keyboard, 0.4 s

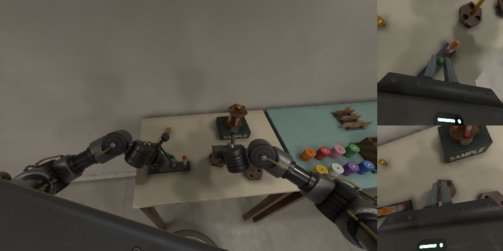R 147 634 383, -2 76 65, 100 -1 4, 8. L -71 659 340, 45 83 34, 59 1 -81, 19. Base. Head 15 51. Camera 754, 0 78 63, 100 0 0

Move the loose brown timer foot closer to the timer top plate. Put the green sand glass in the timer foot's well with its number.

R> d1 r17 s3 z32 L> r14 s1 x4
